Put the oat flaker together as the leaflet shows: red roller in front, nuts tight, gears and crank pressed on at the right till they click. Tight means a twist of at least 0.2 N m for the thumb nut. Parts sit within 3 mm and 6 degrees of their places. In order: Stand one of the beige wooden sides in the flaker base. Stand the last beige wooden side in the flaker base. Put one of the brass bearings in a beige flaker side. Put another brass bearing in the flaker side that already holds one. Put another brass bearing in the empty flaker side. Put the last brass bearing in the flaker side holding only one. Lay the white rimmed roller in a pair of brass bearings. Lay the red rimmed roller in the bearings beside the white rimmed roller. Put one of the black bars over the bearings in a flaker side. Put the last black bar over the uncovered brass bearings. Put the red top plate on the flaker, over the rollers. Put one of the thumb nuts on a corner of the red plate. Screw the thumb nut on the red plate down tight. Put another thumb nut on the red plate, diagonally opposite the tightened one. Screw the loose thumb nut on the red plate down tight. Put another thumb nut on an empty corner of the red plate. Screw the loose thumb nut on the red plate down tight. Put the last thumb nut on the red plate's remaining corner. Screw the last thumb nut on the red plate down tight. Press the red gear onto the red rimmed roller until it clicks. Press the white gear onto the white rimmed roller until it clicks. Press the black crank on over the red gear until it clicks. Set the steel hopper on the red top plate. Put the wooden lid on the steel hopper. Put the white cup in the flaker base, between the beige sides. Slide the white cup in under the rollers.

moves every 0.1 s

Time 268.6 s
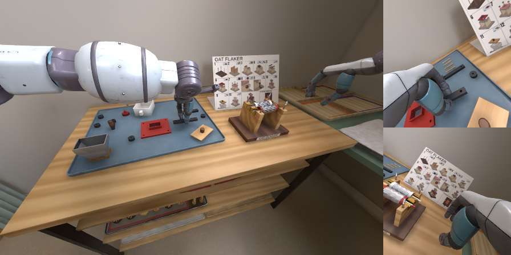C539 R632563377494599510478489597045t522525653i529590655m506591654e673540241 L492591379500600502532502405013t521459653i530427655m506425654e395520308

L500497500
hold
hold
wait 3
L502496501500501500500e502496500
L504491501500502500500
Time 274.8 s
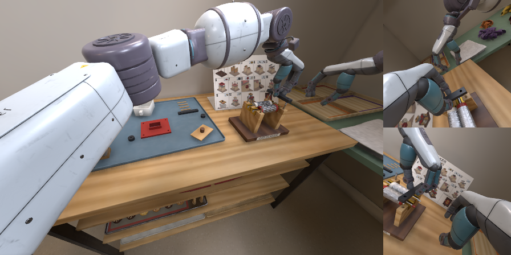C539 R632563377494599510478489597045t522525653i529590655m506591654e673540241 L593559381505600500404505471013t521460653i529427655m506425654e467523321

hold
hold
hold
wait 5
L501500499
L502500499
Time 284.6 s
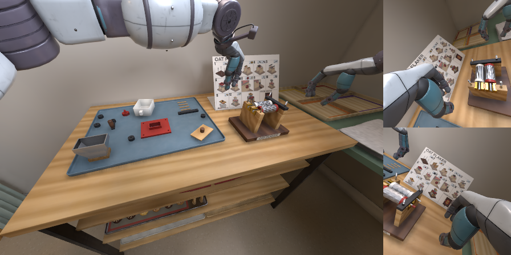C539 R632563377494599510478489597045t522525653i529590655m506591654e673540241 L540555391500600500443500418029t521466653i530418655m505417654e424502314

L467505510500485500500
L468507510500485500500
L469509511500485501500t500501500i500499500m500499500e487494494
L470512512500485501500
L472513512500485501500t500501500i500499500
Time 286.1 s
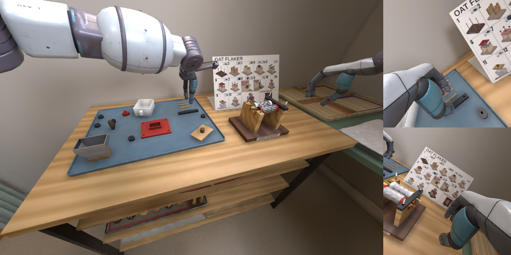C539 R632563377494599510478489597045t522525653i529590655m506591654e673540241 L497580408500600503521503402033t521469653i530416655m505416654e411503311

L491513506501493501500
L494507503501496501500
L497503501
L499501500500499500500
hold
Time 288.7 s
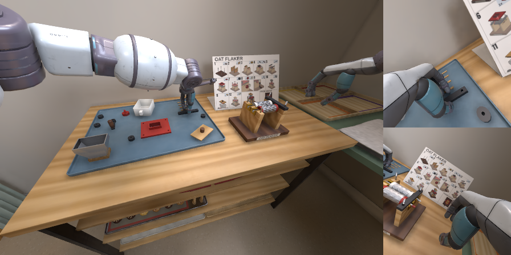C539 R632563377494599510478489597045t522525653i529590655m506591654e673540241 L494596409499600501530502405027t521466653i530419655m505418654e414511314

L500501500
L500502500
L500503501
hold
L501502501
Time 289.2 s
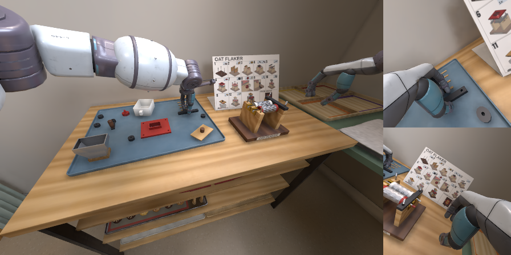C539 R632563377494599510478489597045t522525653i529590655m506591654e673540241 L494597409499600501530501405027t521466653i530419655m505418654e414512314

L501502500
L500503499
L500503499
L500503500
L500503500
L500500500
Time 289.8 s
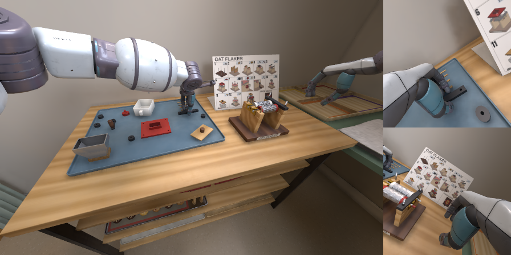C539 R632563377494599510478489597045t522525653i529590655m506591654e673540241 L494598409499600501530502405027t521465653i530419655m505418654e414513315

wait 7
L500501500
hold
hold
Lt500497500i500503500m500503500
Lt500495500i500505500m500505500
Lt500495500i500505500
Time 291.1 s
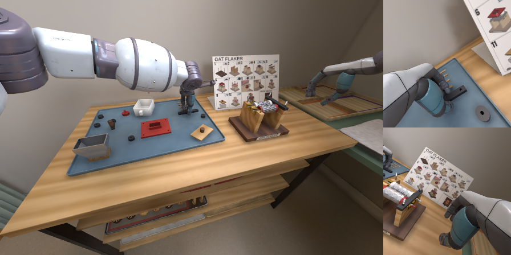C539 R632563377494599510478489597045t522525653i529590655m506591654e673540241 L494598409499600501530501405021t521463653i530422655m505421654e414513315

Lt500495500i500506500m500505500
Lt500495500i500506500m500505500
Lt500494500i500506500m500505500
Lt500498499i500502499m501500500
Lt500493498i500504498m500501499
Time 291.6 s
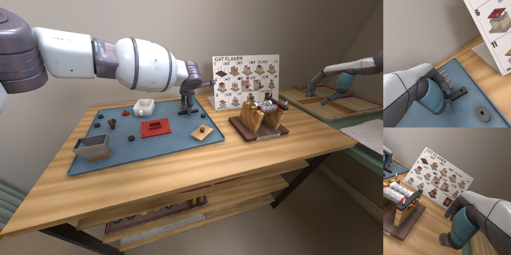C539 R632563377494599510478489597045t522525653i529590655m506591654e673540241 L494598409499600501530501405015t521461654i530426655m506425655e414513315

Lt501487496i499507497m500503498
Lt501483495i499510497m500504498
hold
Li500510497
Lm500504499
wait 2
L500500500
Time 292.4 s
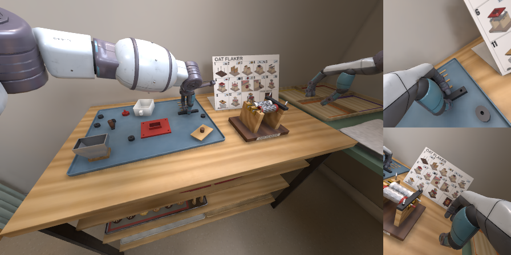C539 R632563377494599510478489597045t522525653i529590655m506591654e673540241 L494598409499600501530501405013t521459653i530427655m505425655e414513315

L500499500
L500497500
L501495500
L500492500
L500491500
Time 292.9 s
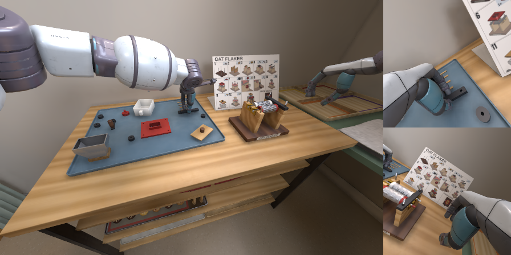C539 R632563377494599510478489597045t522525653i529590655m506591654e673540241 L494596409499600501530502405013t521459653i530427655m505425655e414512314

L500491501
L500493500
L500495500
L500497500
Lt502485496m501505498
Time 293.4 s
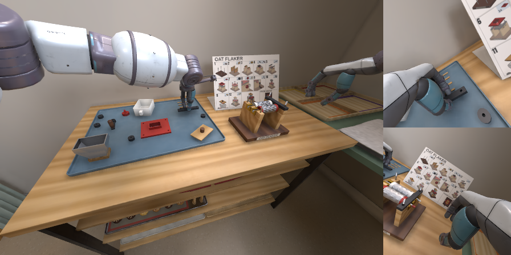C539 R632563377494599510478489597045t522525653i529590655m506591654e673540241 L494593409499600501530502405013t521459653i530427655m505425655e414511314

hold
hold
L502496499500501500500
L505491498500502500500
L508484497500505500500e500490497
L511478496500507500500
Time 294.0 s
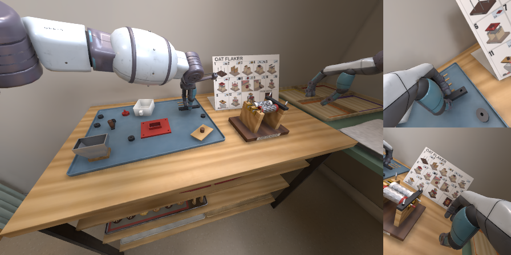C539 R632563377494599510478489597045t522525653i529590655m506591654e673540241 L496590409499600501527502404013t521459653i530427655m506425655e414509313

L514472494500509500500
L517470491500510500500e499487495
L517471491500511499500
L517474492500512499500
L517478491500513500500e499492496
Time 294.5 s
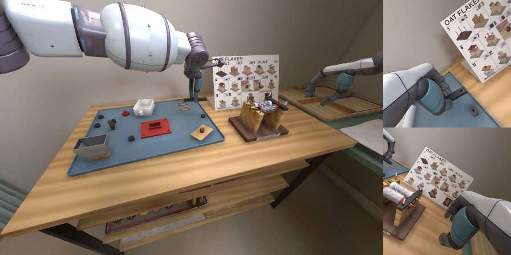C539 R632563377494599510478489597045t522525653i529590655m506591654e673540241 L505575405500600502508502400013t521459653i530427655m506425655e413503311

L519481489499514500500
L520483488499514500500
L518481489500514499500
L518484488500515499500e497496498
L517487487500515499500
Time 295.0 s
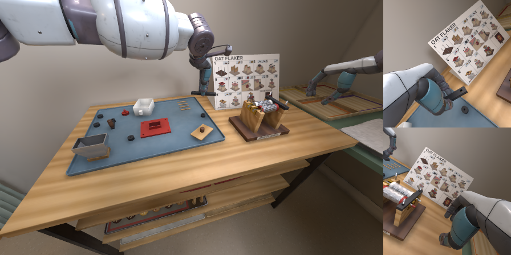C539 R632563377494599510478489597045t522525653i529590655m506591654e673540241 L515565399500600502482502402013t521459653i530427655m506425655e412500309

L520487487500514500500
L520490487499514500500
L522489487499514499500
L520490486500514499500t503486496e502501501
L520491486500515500500
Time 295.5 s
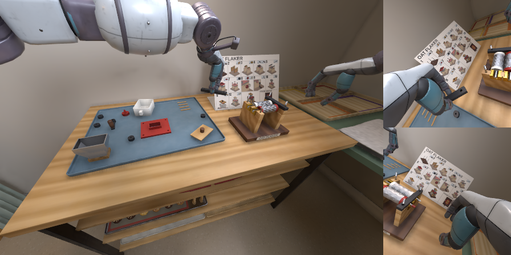C539 R632563377494599510478489597045t522525653i529590655m506591654e673540241 L525559392500600502457502410013t521459653i530427655m506425655e413500310

L521492486500515500500
L521494487499514499500
L521496488499514499500
L521498488500514499500e507506505
L521498487500514500500
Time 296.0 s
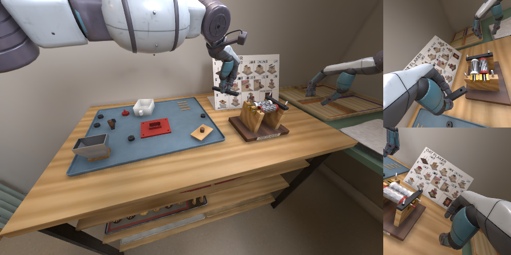C539 R632563377494599510478489597045t522525653i529590655m506591654e673540241 L537557385501600501435502424013t522459653i530426655m506426654e416504312

L522498486500515499500
L522499487499515499500
L521500488499514499500
L522500488499514499500
L524500488500514499500e516510507
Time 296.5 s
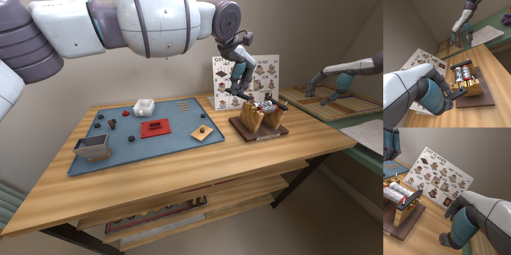C539 R632564377494599510478489597045t522525653i529590655m506591654e673540241 L548556378502600501417502444013t522459653i530426655m506426654e422510316

L525499489500514499500
L527498490500514499500
L527498493499514499500
L525503496499512499500e524512507
L521508498500510499500
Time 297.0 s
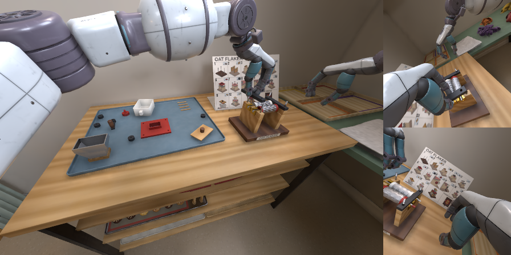C539 R632563377494599510478489597045t522525653i529590655m506591654e673540241 L562556373503600499406503466013t522459653i530426655m506426654e433515320

L516507499500507500500
L511505500500504500500
L505503500500502500500
hold
hold
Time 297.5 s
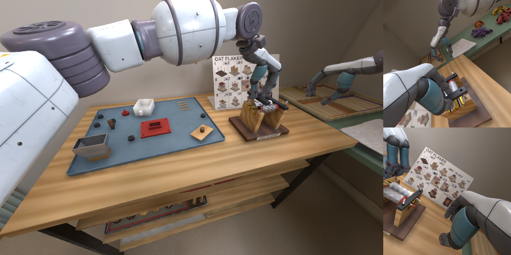C539 R632563377494599510478489597045t522525653i529590655m506591654e673540241 L567558373503600499404503474013t522459653i530426655m506426654e438519321

hold
hold
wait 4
L500500501
L500500501501500500500
L500501501
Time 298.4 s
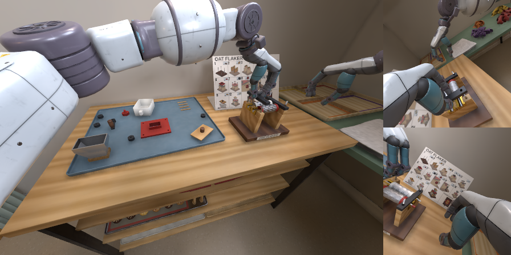C539 R632563377494599510478489597045t522525653i529590655m506591654e673540241 L567558374503600500404503474013t522459653i530426655m506426654e438519321

L499501502502500501500
L499501502
L500501501501501501500
hold
hold
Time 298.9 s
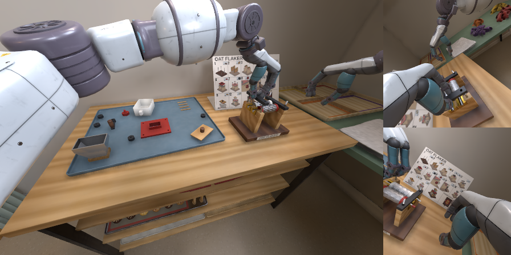C539 R632563377494599510478489597045t522525653i529590655m506591654e673540241 L567559374502600502403502475013t522459653i530426655m506426654e439518321

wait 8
Lt501486496m500505497
hold
L499501501
hold
L499502500
